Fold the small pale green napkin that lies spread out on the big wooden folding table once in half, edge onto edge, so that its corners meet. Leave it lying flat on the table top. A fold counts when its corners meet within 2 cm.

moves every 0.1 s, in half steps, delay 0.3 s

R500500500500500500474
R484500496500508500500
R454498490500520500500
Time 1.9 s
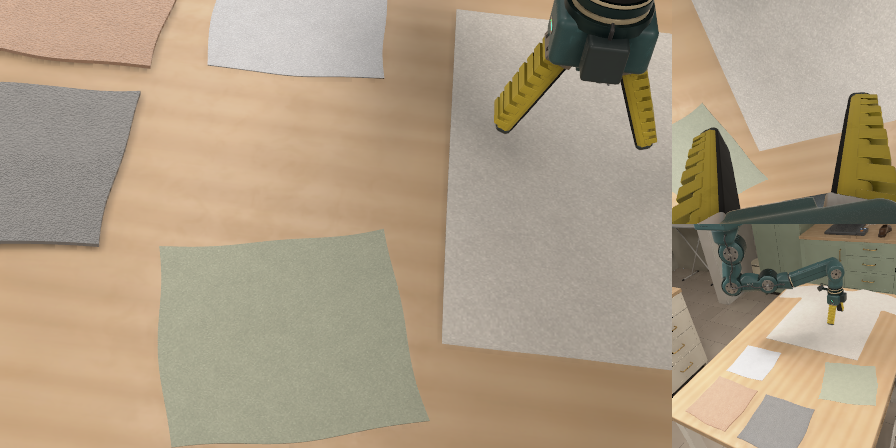C548 R561670429500600500600500490092e546621502

R425496484500532500500
R406494479500542500500
R395492476500546500500
R392490476500546500500
R392488476501548502500
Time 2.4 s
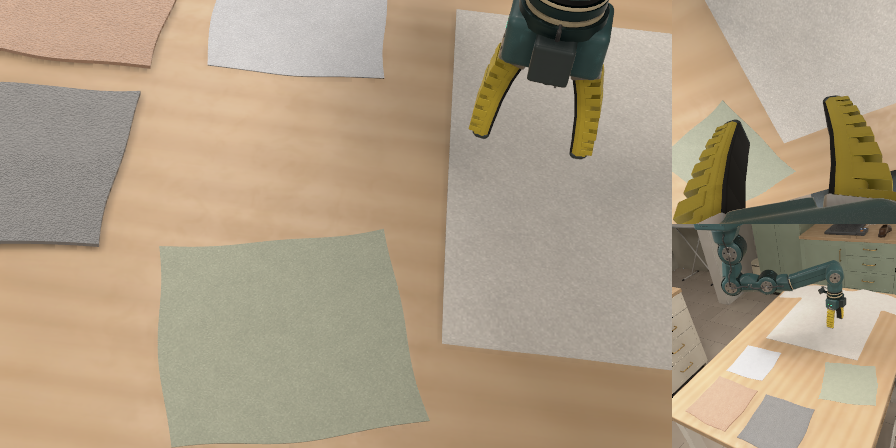C548 R549669426500600500596500472067e543621501

R392486476499548503500
R391486477499548503500
R391486477501548502500
R391482474498548501500
R392482476498546501500
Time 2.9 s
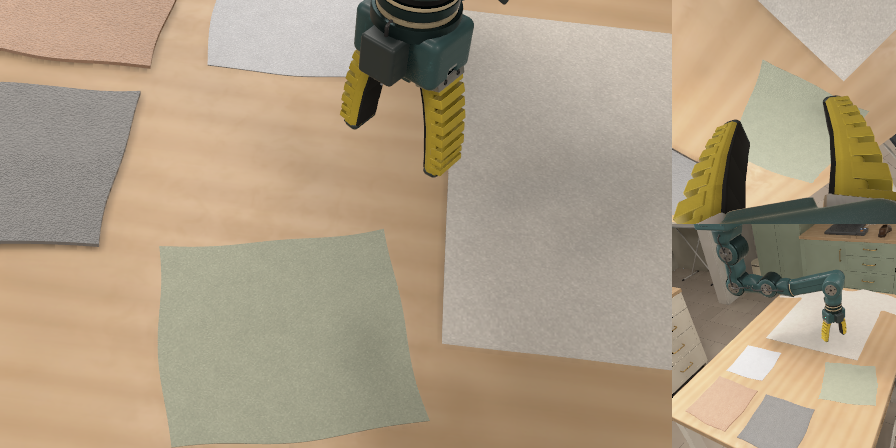C548 R519666420500600500574500433067e535619493

R392482476499546503500
R393480473499548503500
R408482478498542501500
R430486484498530501500
R459492490499518503500
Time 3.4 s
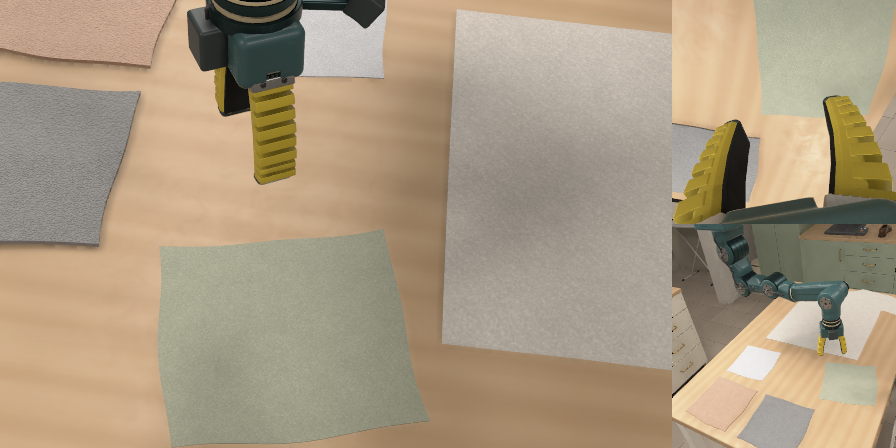C548 R489661413500600500536500407067e523613481

R483496494
R499502498500502500500
Re501512502
hold
R501500502
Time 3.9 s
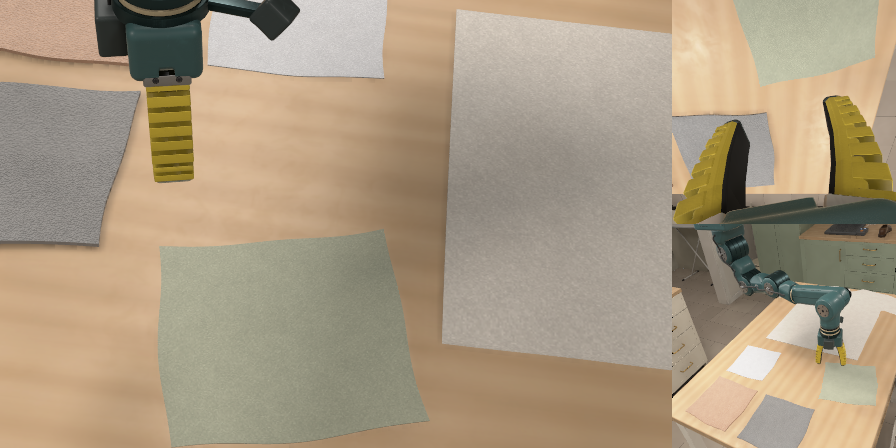C548 R476659410500600500517500401067e514607474

hold
R500504500
R500514500e500518500
R500528500e501532502
R500538500e500542500
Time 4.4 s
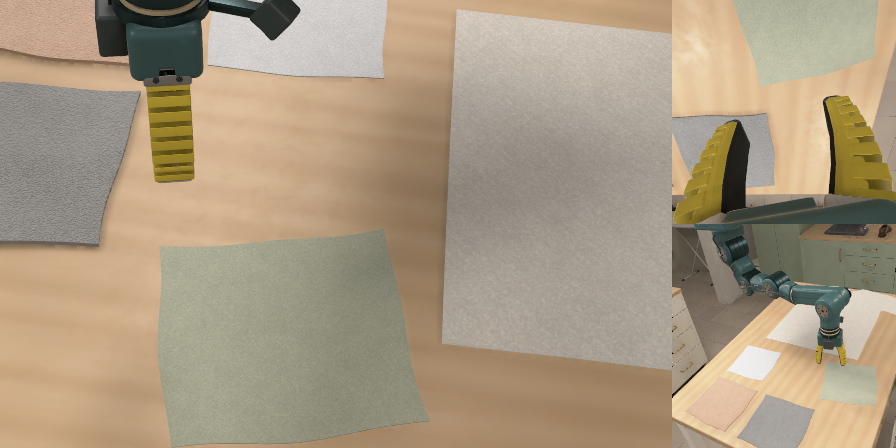C548 R476659410500600500516500401067e514608474

R500546500e500548500
R500558500e501552502
R500554500e500548500
R500544500e500544500
R500542500e500542500
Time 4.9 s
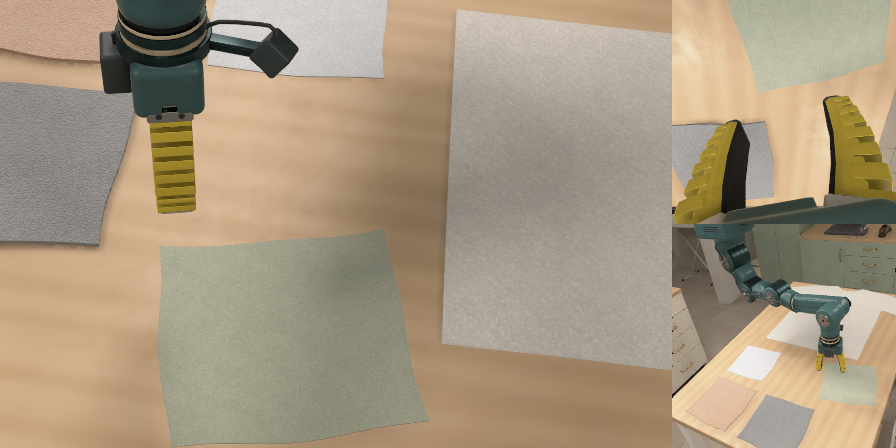C548 R476669410500600500516500401067e514617474

R500542500e500542500
R500542500e500542500
R500538500e500540500
R500538500e500540500
R500540500e500540500
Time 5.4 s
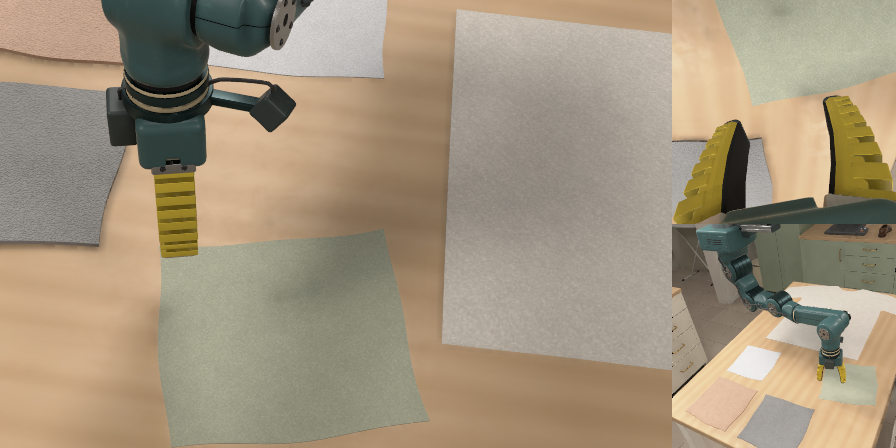C548 R476682410500600500516500401067e514629474

R500538500e500538500
R500528500e500534500
R500516500e500524500
hold
hold
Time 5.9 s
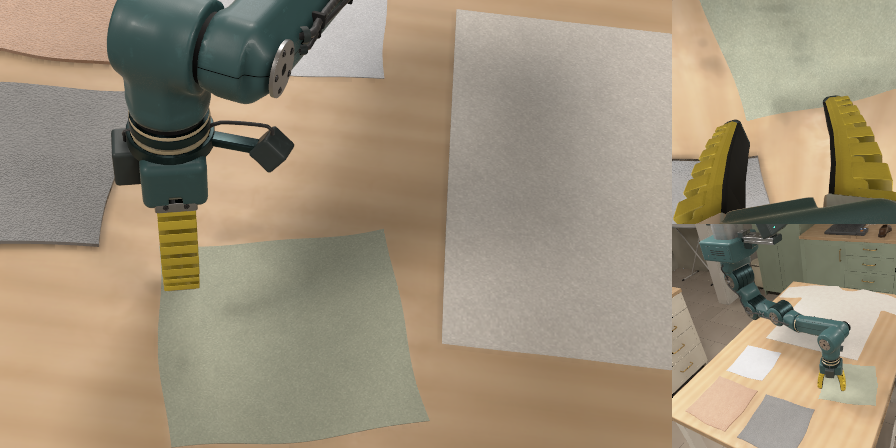C548 R476693410500600500516500401067e514640474

hold
hold
hold
R499532498
R499560498
R501556502
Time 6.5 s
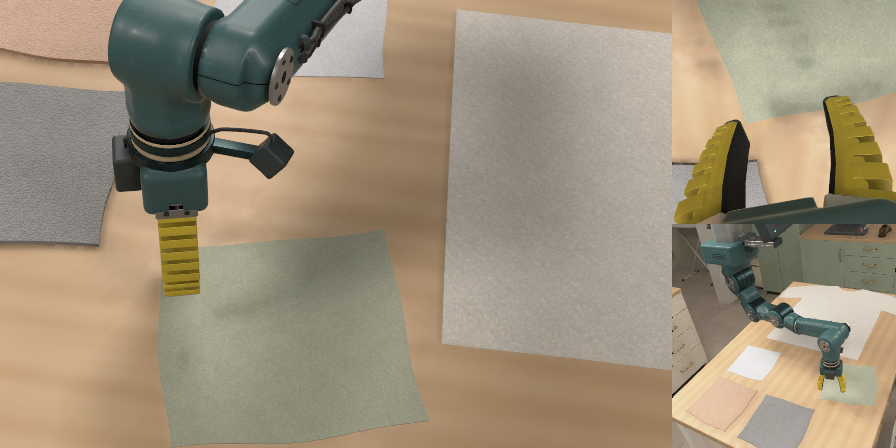C548 R476694410500600500516500401067e514643474

R500536500
R500522500
R500516500
R500508500
hold
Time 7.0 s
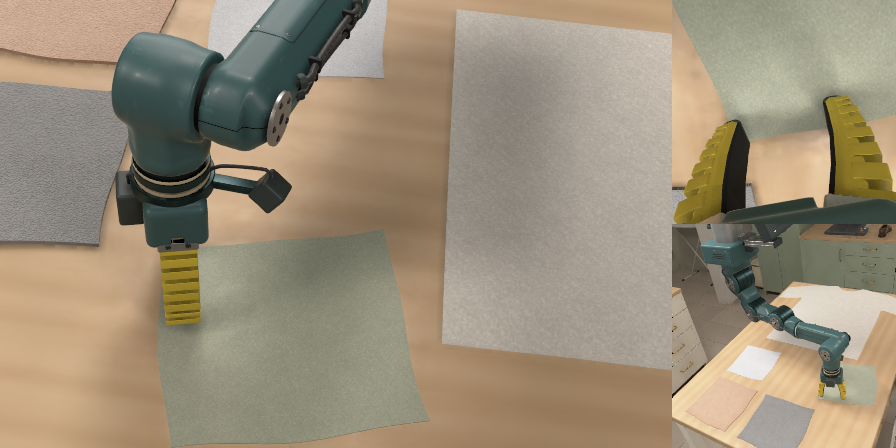C548 R476704410500600500516500401067e514647474

hold
R501508502500498500490
R501506502500498500490
R501506502500500500490
R501508502500500500490
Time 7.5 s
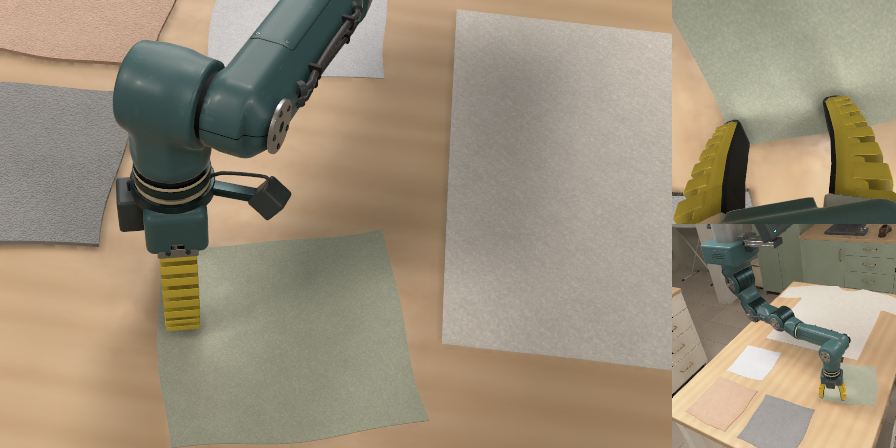C548 R476705410500600500516500401067e514647474

R502508503500500500490
R502508503500500500490
R502508503502500499490
R501508502502500499490
R502508503500500500490
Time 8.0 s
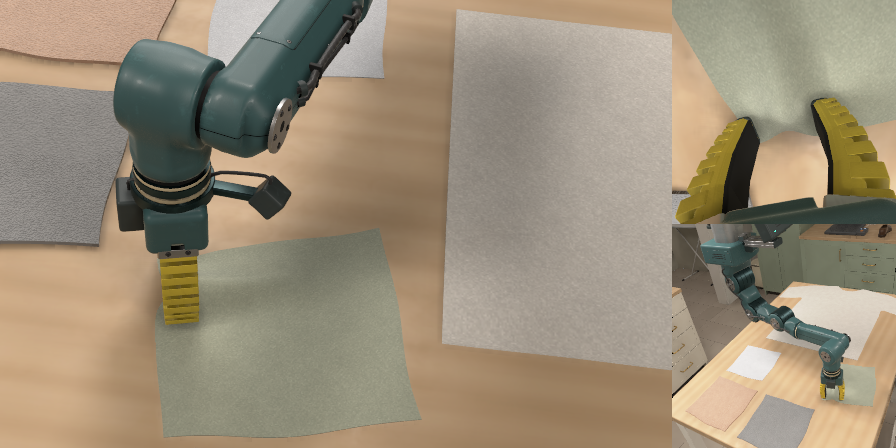C548 R475705409499600500517500401050e514647474

R503508505500500500504
R502508503
R501508502502500499517
hold
R503508505
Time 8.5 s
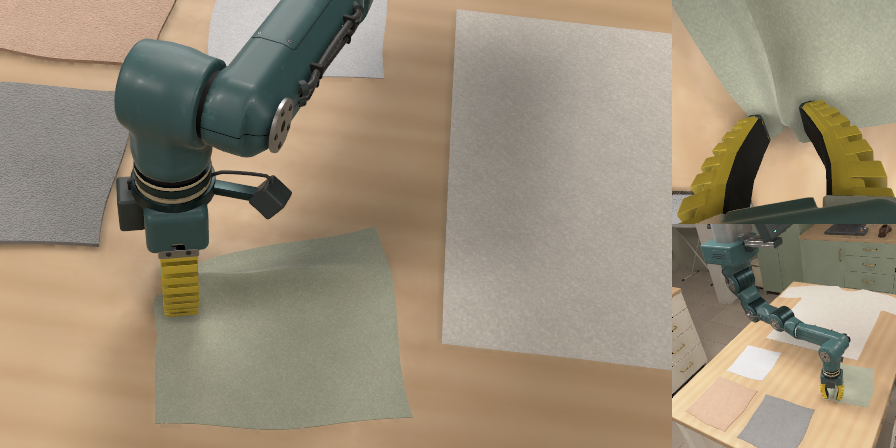C548 R475705410499600499517500401034e514648474

R503508505
R502506503
R502498503
R500488504
R493470500
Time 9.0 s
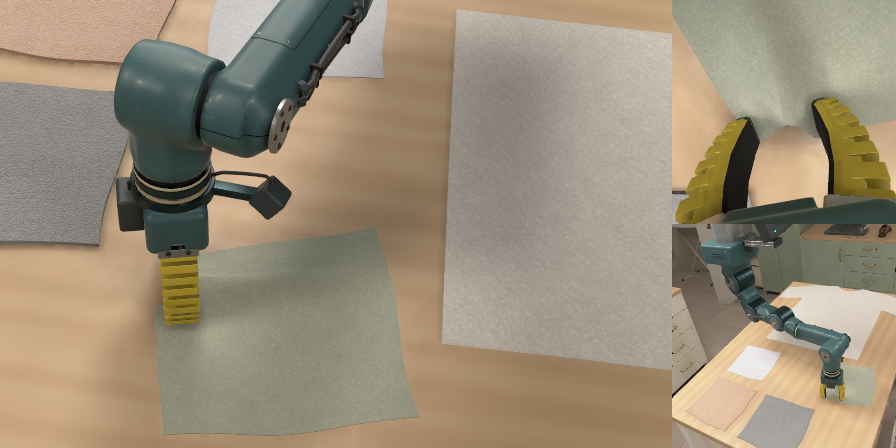C548 R475705409499600500517500401052e514647474

R486460497
R489472497
hold
hold
hold
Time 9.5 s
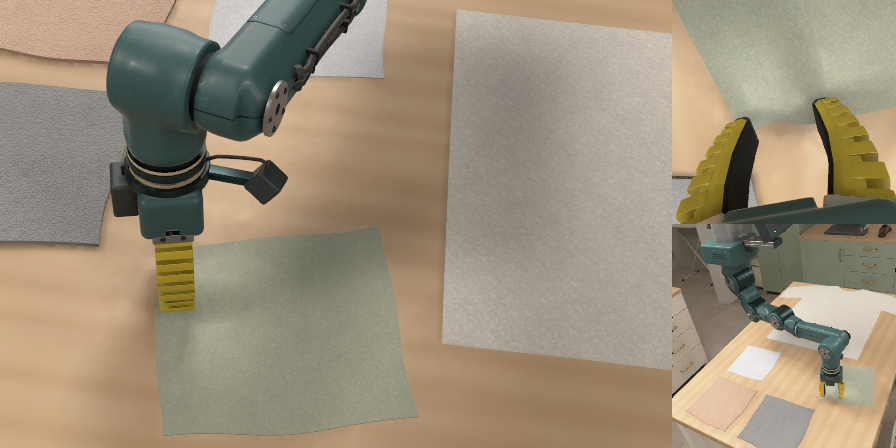C548 R474700409500600500517500401052e513645474

R500498500500458500500
R500500500500414500500
R500500500500398500500
R500500500500398500500
R500500500500398500500
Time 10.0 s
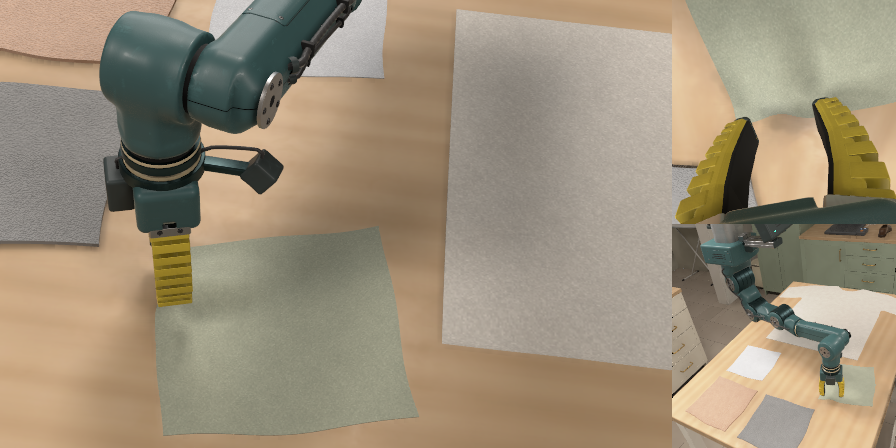C548 R474698409500600500530500404052e513644473

R500502500500396500500
R500502500500396500500
R500500500501406497497
R499504503502442485500
R498506504504480472500
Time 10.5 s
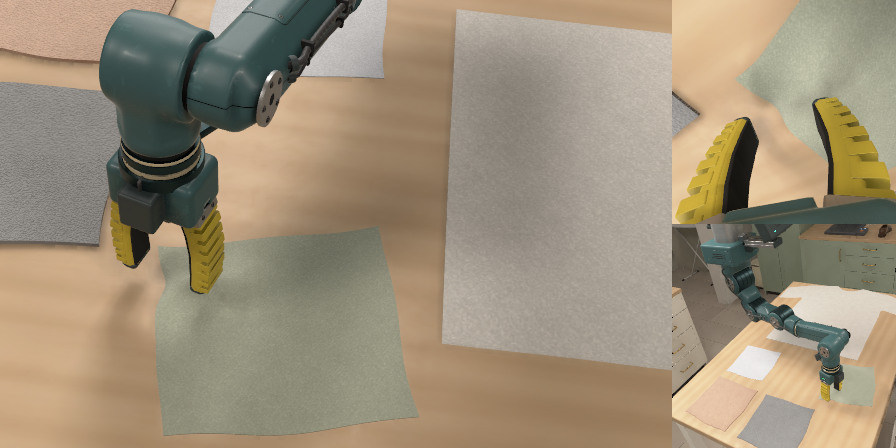C548 R474699409500600500596500471052e513645473

R496508505506496466500
R496506505506500466500
R498502504504502479500
R498500501500502493500
R503502501
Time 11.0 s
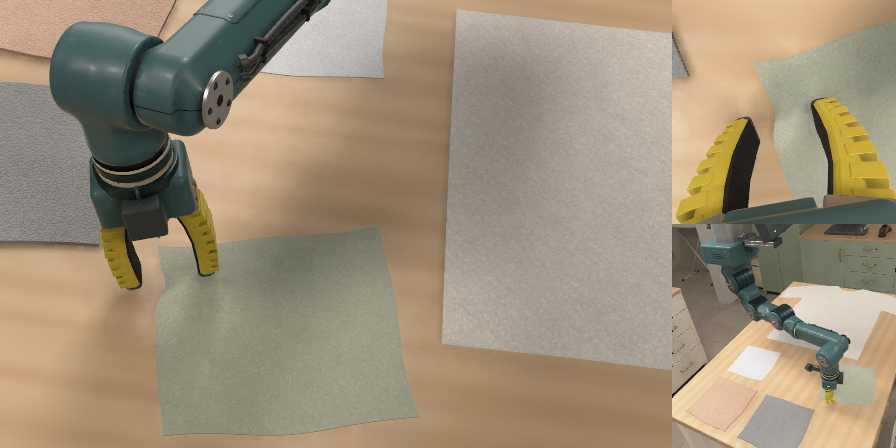C548 R473700410518598504597482517050e507639469

hold
R500500500499500503492
R499496498498500515500
R498494497494500529500
R499494498494500536500
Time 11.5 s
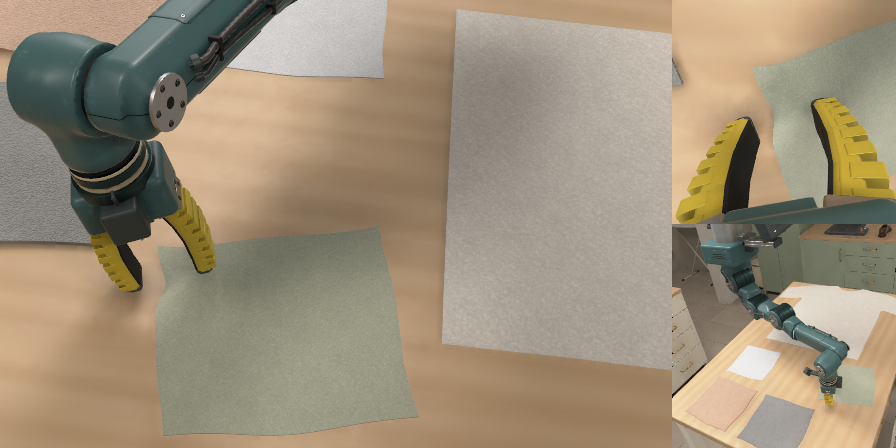C548 R473700411527596505595472516050e503636467

R497492499495508535500
R497494499499546522500
R498498501501586506500
R500500500500604500500
R502500499500606500500
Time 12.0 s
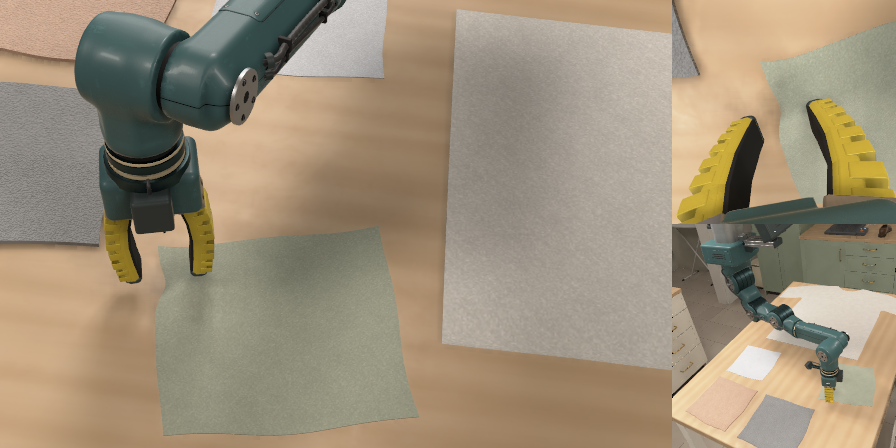C548 R473699410501600500600499509043e512645474

R500502500500606500500
R500500500500608500500
R500500500499608498500
R500502500499600498500
R498520501500562500500
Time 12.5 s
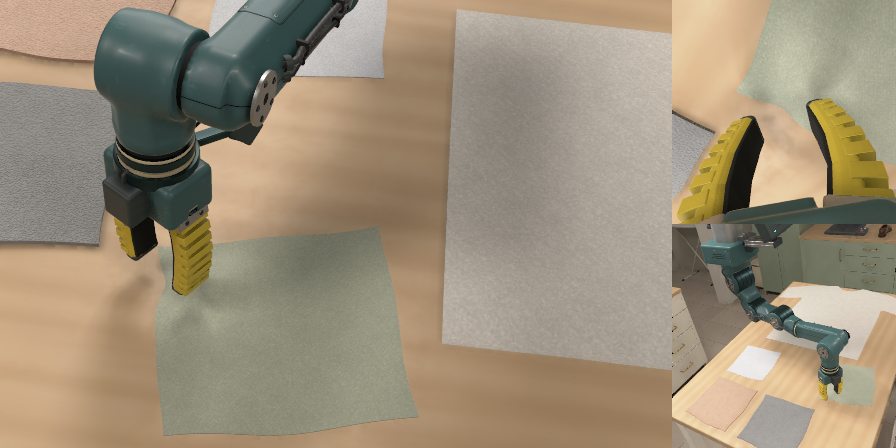C548 R472699410499600500571501429043e512645473

R500538500
R503536501500502500500
R502524499
R499512498498500501500
R498508501500500500510
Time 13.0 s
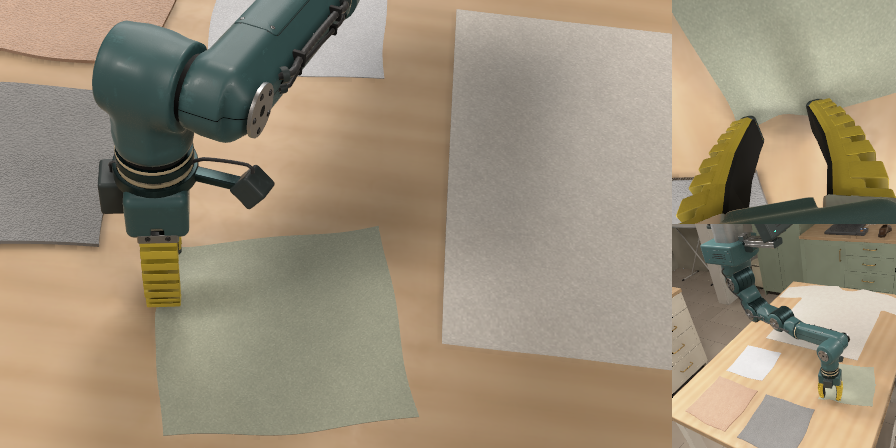C548 R472703410500600500509500400043e512646473

hold
R501508502500500500522
hold
R500508504
R500506504
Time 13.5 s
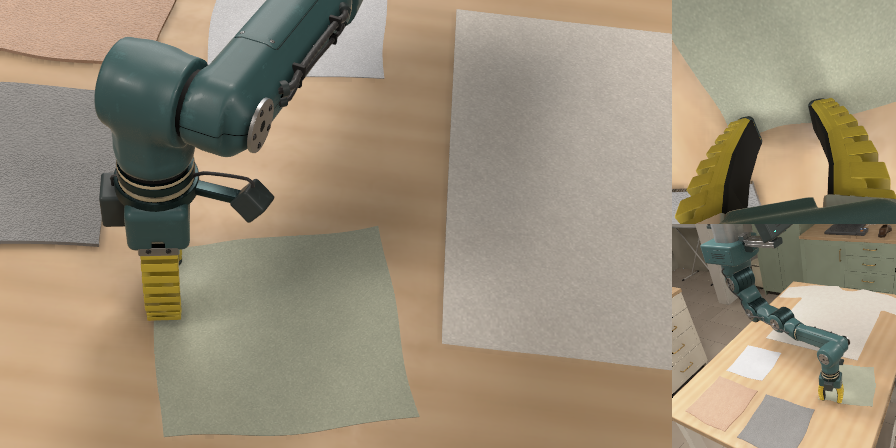C548 R472705410500600500509500400052e512647473

hold
R502506503
hold
hold
R502506503502500499490
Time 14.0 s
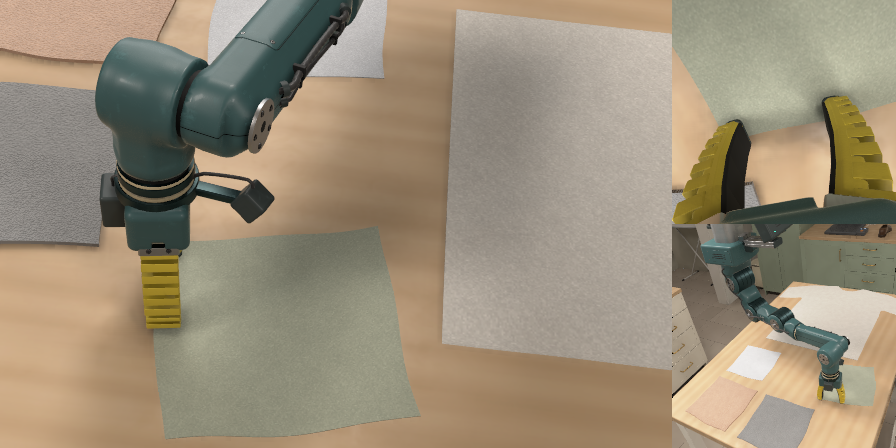C548 R472705410500600500509500400065e512647473

hold
Re500518504
R500508504500500500497
hold
R502508503
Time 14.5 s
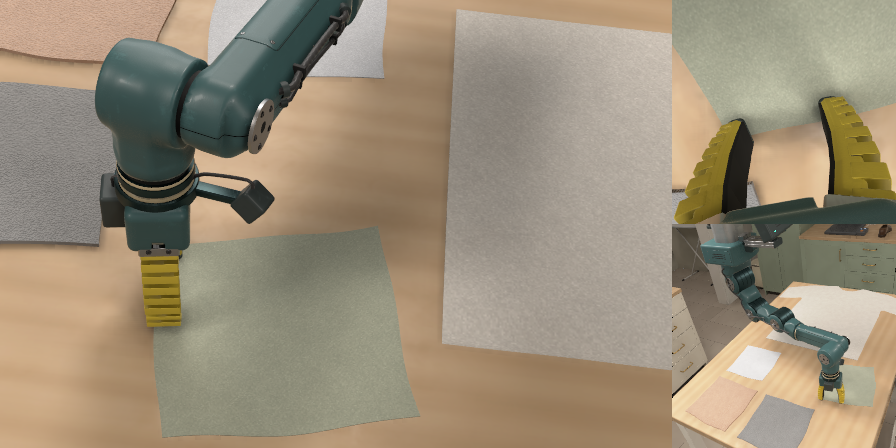C548 R472705410500600500509500400058e512647473

R502508503500498500490
R499508503
R499508503502500499490
R501508502502500499490
R502508503500500500490
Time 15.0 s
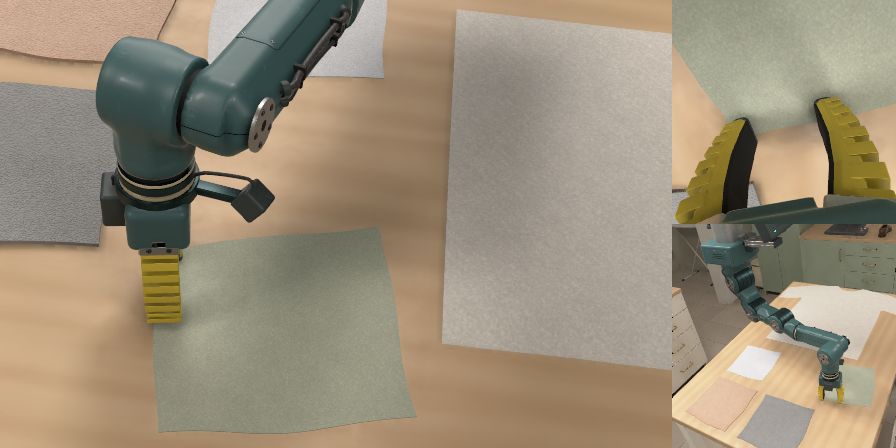C548 R472705410500600500509500400050e512649474

R502508503500500500490
R501508502500500500493
R501506502
R502506503
hold
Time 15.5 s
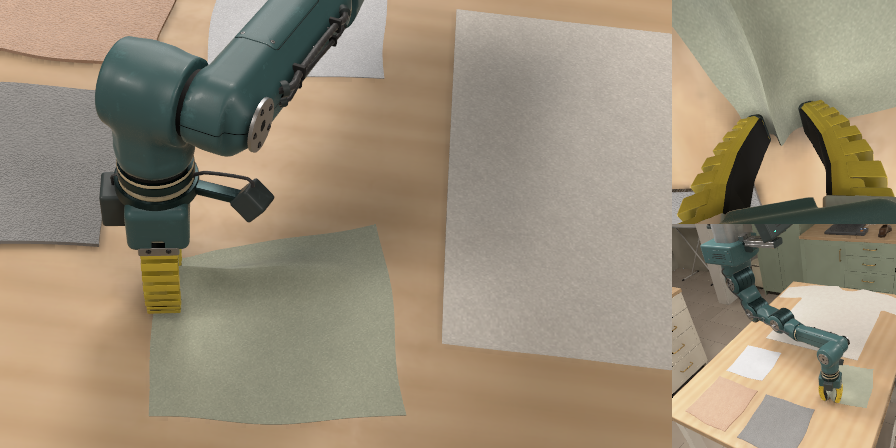C548 R472705410500600500509500400030e512648474

hold
R502506503502500499512
hold
hold
hold
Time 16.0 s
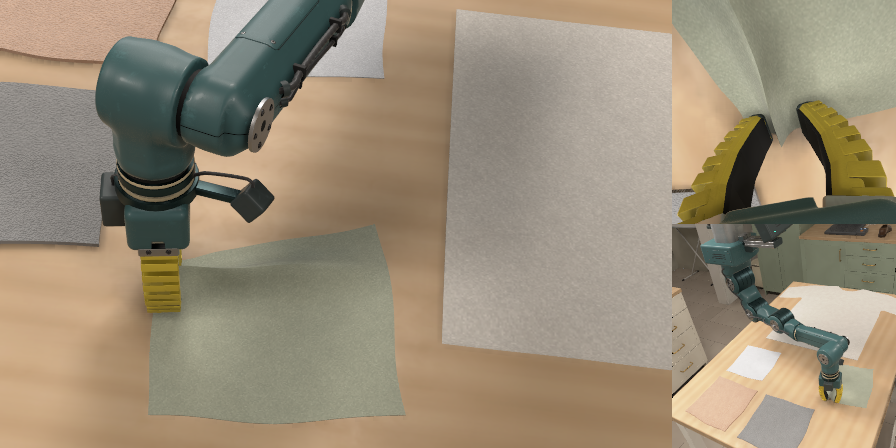C548 R472705410500600499509499400028e512649474

R501508502500498500509
hold
hold
hold
R502502503
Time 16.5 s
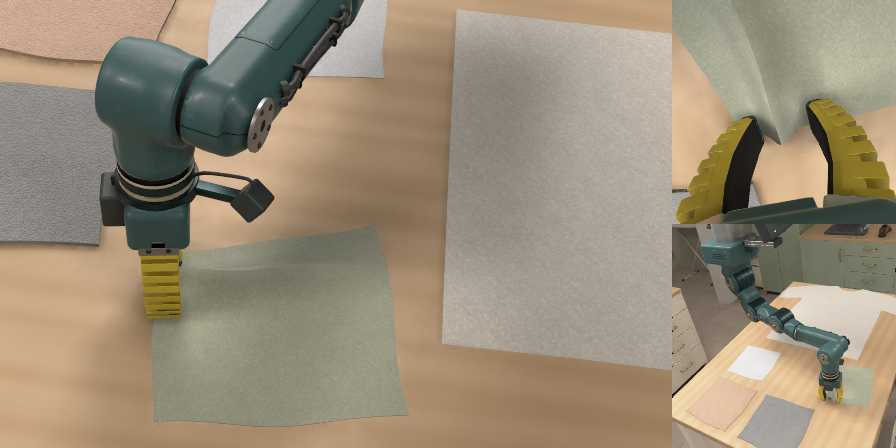C548 R472705410500600499509500400048e512648473

R500494504
R501478502
R500460500
R500464500
hold
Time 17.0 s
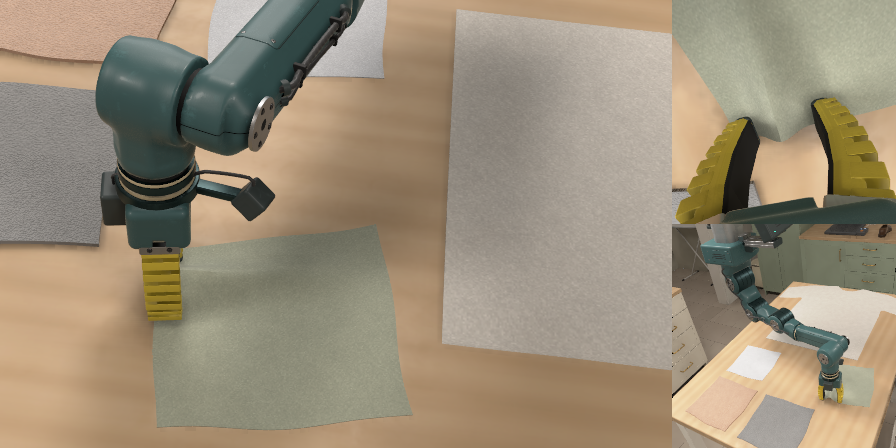C548 R472705410500600500510500400051e512648474

R500496500
R500500500
hold
R500502500500476500500
R500500500500432500500
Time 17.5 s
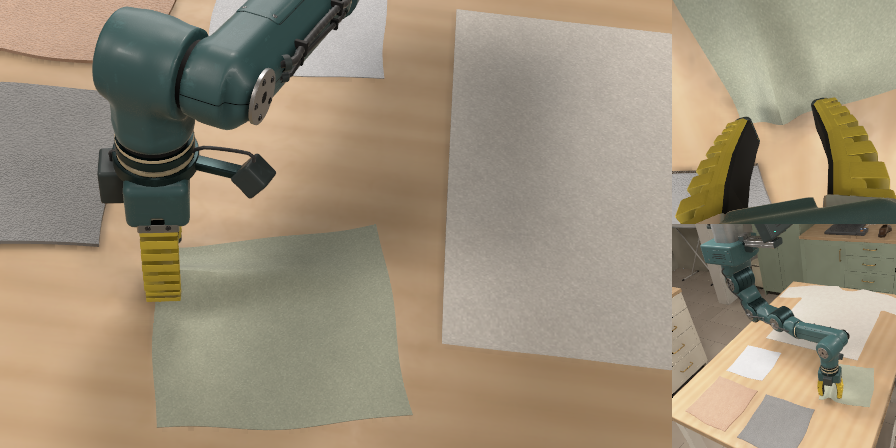C548 R472698410500600500510500400051e512646474

R500500500500402500500
R500500500500394500500
R500500500501394502500
R500500500501392502500
R500500500502392499500
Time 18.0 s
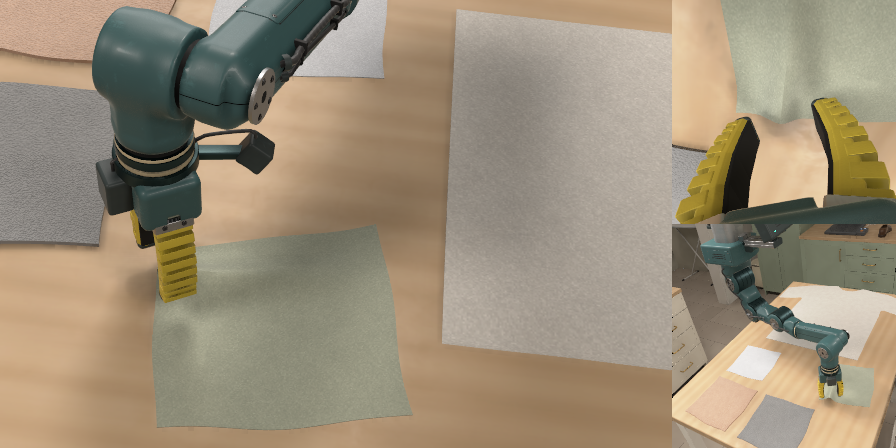C548 R472699410500600500551500414051e512647474

R500500500502392499500
R498502501499418491500
R498506504501462478500
R496506505504490467500
R497508507506498464500
